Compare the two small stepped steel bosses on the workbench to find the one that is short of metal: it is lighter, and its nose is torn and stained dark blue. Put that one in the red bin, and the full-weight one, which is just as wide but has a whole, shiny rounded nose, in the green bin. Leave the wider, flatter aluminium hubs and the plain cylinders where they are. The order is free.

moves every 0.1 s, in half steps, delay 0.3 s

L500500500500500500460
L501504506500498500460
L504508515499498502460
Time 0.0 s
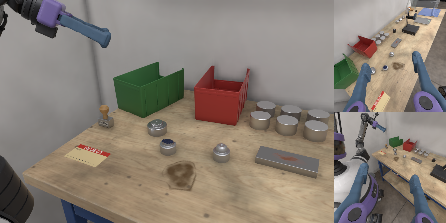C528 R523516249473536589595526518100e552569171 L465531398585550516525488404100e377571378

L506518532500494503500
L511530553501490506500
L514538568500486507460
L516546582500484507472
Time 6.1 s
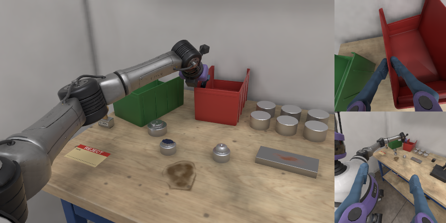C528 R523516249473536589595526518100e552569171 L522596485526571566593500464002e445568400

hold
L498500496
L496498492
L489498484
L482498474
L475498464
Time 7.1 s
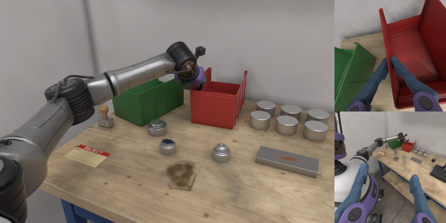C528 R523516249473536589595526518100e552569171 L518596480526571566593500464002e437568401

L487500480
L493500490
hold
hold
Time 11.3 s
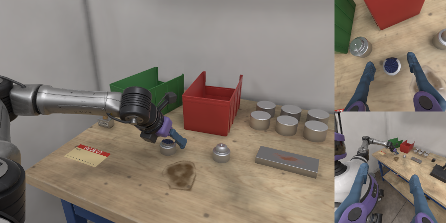C528 R523516249473536589595526518100e552569171 L494613424531578555587500451080e397562392

hold
L500500500500500500460
L500500500500500500460
L500500500500500500460
hold
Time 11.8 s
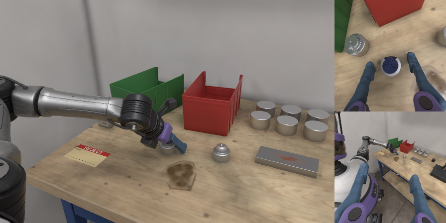C528 R523516249473536589595526518100e552569171 L494616424531578555587500451080e398562392

L500500500500500500460
L500500500500500500490
L500498500500500500490
L500490500500500500490
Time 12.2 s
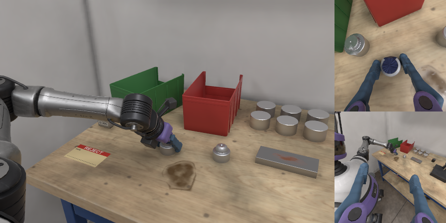C528 R523516249473536589595526518100e552569171 L494616424531578555587500451047e398562392

L502478501
L507460508500498500500
L512450514
L513452512501498498500
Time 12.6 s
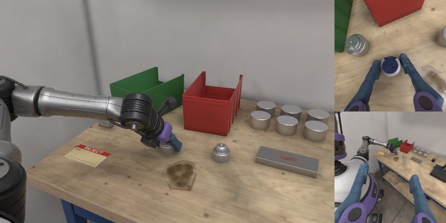C528 R523516249473536589595526518100e552569171 L494615424531578555587500451047e398562392

L510466510
L505482506
hold
hold
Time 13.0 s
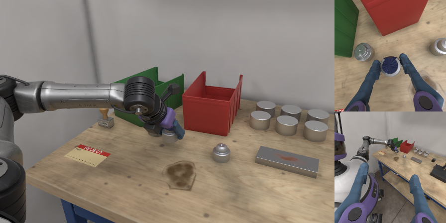C528 R523516249473536589595526518100e552569171 L496606426530578555588500452047e399562393

hold
L505486504
L512474511500498500500
L522454524
L532436534500498500500
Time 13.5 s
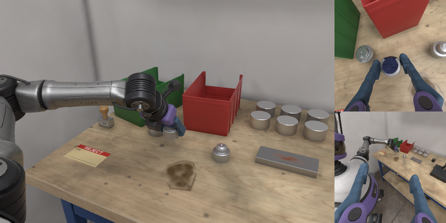C528 R523516249473536589595526518100e552569171 L497605427530578555588500452047e400562393

L540422543500496500500
L548418553
L553428562502496501500
L556442569503496500500e586500515
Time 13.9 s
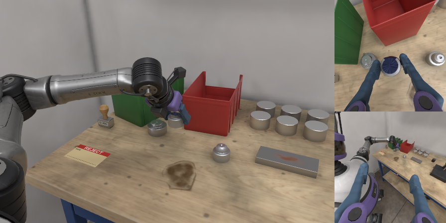C528 R523516249473536589595526518100e552569171 L501596432529578555588500453047e406563396

Re500500497 L557468575503496500500e580496510
L557494577501496498500e579498504
L557522580501496498500e576504499
L555544581503496500500e571506498
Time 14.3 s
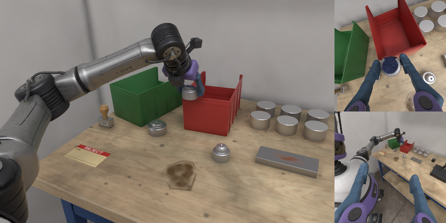C528 R523516249473536589595526518100e552569171 L513580446527578556590500456047e424565400

L545562576504496498500
L539570572504496498500
L533576567503496500500
L529578562503496500500
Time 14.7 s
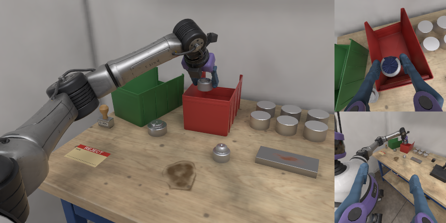C528 R523516249473536589595526518100e552569171 L525585463526579556591500459047e442565401

L520570550503496500500
L515558536
L509546524503498500500
L505538514
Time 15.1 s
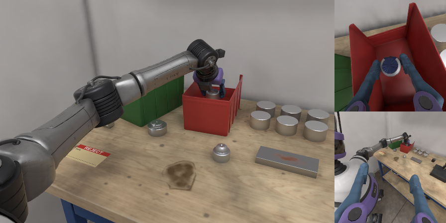C528 R523516249473536589595526518100e552569171 L532599476524578557592500461047e457569398

L502526507
L500514503
hold
hold
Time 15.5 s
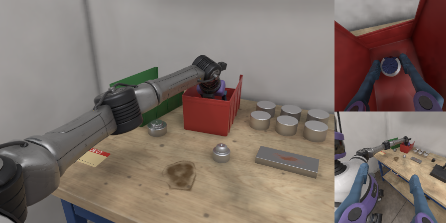C528 R523516249473536589595526518100e552569171 L536613484523578558593500463047e467572394

L499500502
hold
hold
L499502502500500500518
